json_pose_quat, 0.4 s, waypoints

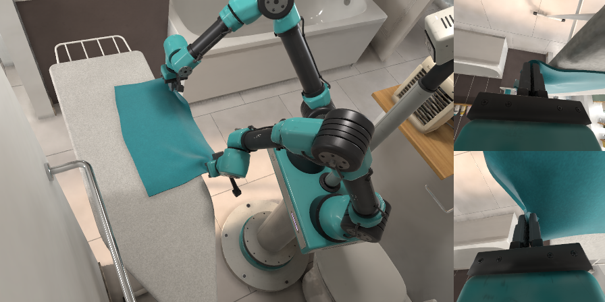R 536 -475 906, 1 0 -100, 97 23 1, 5. L 446 -88 902, 10 -45 -88, 98 22 0, 3. Camera 737 456 1939, -28 -48 -83, -96 22 19
{"right": {"position": [0.536, -0.475, 0.906], "rotation": [0.004, 0.621, 0.784, 0.004], "gripper": 0.005}, "left": {"position": [0.446, -0.088, 0.902], "rotation": [0.187, 0.606, 0.759, -0.150], "gripper": 0.003}}

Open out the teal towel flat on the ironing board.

{"right": {"gripper": 0.044}, "left": {"rotation": [0.187, 0.605, 0.759, -0.151], "gripper": 0.043}}
